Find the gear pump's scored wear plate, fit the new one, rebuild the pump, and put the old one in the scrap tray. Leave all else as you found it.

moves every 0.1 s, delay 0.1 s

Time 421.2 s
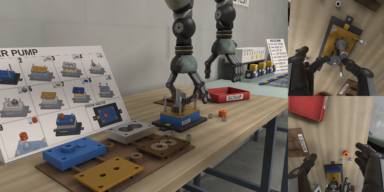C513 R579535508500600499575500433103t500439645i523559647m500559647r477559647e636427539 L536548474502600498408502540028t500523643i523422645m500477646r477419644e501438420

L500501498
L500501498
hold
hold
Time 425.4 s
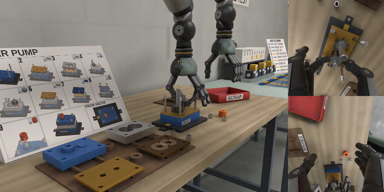C513 R579535508500600499575500433103t500439645i523559647m500559647r477559647e636427539 L536549473503600497409504541028t500523643i523422645m500477645r477419644e502440420

hold
hold
L500498499
L500496499
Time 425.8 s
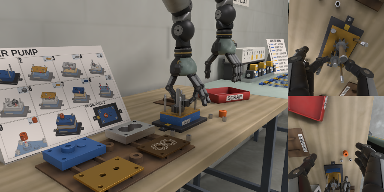C513 R580535508500600499575500433103t500439645i523559647m500559647r477559647e636427539 L536549473503600497409504541028t500523643i523422645m500477645r477419644e502440420

L500494499
L500494499
hold
L500497498
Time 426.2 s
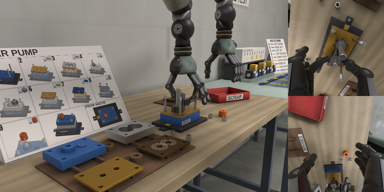C513 R579535508500600499575500433103t500439645i523559647m500559647r477559647e636427539 L536548473503600497409504541028t500523644i523422645m500477645r477419644e501439420

hold
hold
hold
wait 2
L500500499501500500500
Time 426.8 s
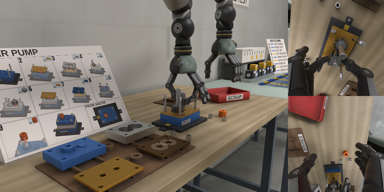C513 R579535508500600499575500433103t500439645i523559647m500559647r477559647e636427539 L536548473503600497409504541028t500523644i523422645m500477645r477419644e501439420

L500501499
L501503499
L501504499
L500503498
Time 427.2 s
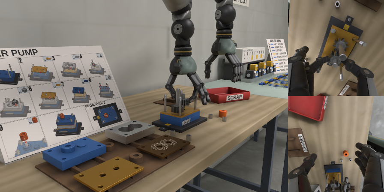C513 R579535508500600499575500433103t500439645i523559647m500559647r477559647e636427539 L536549473503600497409504541028t500523644i523422645m500477645r477419644e501440420

L500501498
hold
hold
hold
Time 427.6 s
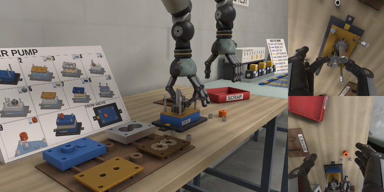C513 R579535508500600499575500433103t500439645i523559647m500559647r477559647e636427539 L536550473503600498409504541028t500523644i523422645m500477645r477419644e501441420

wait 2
L500501498
L499504499
L499504498
L499503498
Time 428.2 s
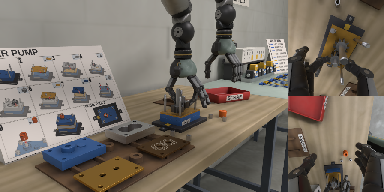C513 R579535508500600499575500433103t500439645i523559647m500559647r477559647e636427539 L536551474503600498409504541028t500523644i523422645m500477645r477419644e502442420

hold
L500501498
hold
hold
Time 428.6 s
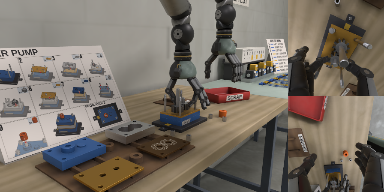C513 R579535508500600499575500433103t500439645i523559647m500559647r477559647e636427539 L536552474503600498409504541028t500523644i523422645m500477645r477419644e502442420

hold
Lt500487496m500523491
Lt500499500m500501500
Lt500501500m500499500
L500499498
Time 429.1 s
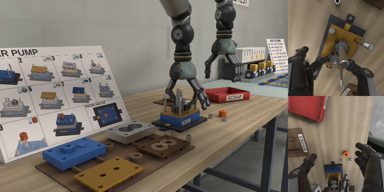C513 R579535508500600499575500433103t500439645i523559647m500559647r477559647e636427539 L536553473503600498409504541031t500524644i523422645m500476646r477419644e502442420

Lt500501500
Lm500500499
Lt500504500i500498499m500497500r500499499
Lt500510500i500488494m500491500r500489493
L500499498t500515500i500483491m500487500r500484490
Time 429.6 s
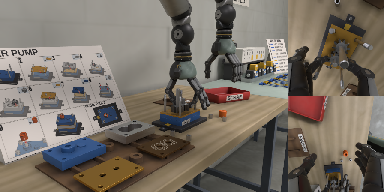C513 R579535508500600499575500433103t500439645i523559647m500559647r477559647e636427539 L536552473503600497409504541040t500529644i523419643m500471646r477416643e502442420

Lt500511500i500486492m500490500
Lt500505501i500488491m500496501r500489492
hold
L500495499i500493494r500496496
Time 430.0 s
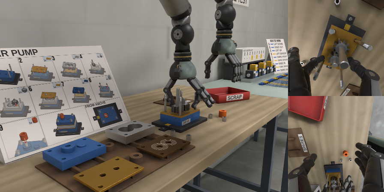C513 R579535508500600499575500433103t500439645i523559647m500559647r477559647e636427539 L536552473503600497409504541059t500539645i523402633m500462647r477401632e502442420

L500488498m500501500r500496497
L500479497r500496496
L500470498r500496497
L501467498
